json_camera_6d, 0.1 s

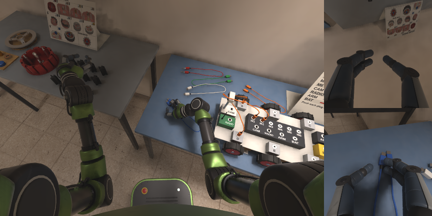R 49 -9 955, -40 -25 88, 66 -74 10, 23, tips 0 -19 144, 12 21 146, -12 20 146. L -358 -222 695, 1 -70 71, -91 -30 -29, 21, tips 0 20 145, 12 -18 146, -12 -19 147. Base. Head -1 60. Camera 1647, 0 -50 -87
{"right": {"position": [0.049, -0.009, 0.955], "rotation": [-0.632, -0.622, -0.463, 0.661, -0.744, 0.096], "gripper": 0.023, "thumb": [0.000, -0.019, 0.144], "index": [0.012, 0.021, 0.146], "middle": [-0.012, 0.020, 0.146]}, "left": {"position": [-0.358, -0.222, 0.695], "rotation": [-0.419, 0.645, 0.639, -0.908, -0.302, -0.290], "gripper": 0.021, "thumb": [0.000, 0.020, 0.145], "index": [0.012, -0.018, 0.146], "middle": [-0.012, -0.019, 0.147]}, "base": [0.000, 0.000, 0.000], "head": [-0.026, 1.047]}

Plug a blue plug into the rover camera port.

{"right": {"position": [0.050, -0.008, 0.959], "rotation": [-0.631, -0.623, -0.462, 0.663, -0.742, 0.095], "gripper": 0.017, "thumb": [0.000, -0.018, 0.144], "index": [0.012, 0.018, 0.145], "middle": [-0.012, 0.018, 0.145]}, "left": {"position": [-0.358, -0.221, 0.695], "rotation": [-0.419, 0.646, 0.638, -0.908, -0.303, -0.290], "gripper": 0.021, "thumb": [0.000, 0.019, 0.146], "index": [0.012, -0.018, 0.146], "middle": [-0.012, -0.019, 0.147]}, "base": [0.000, 0.000, 0.000], "head": [-0.026, 1.047]}
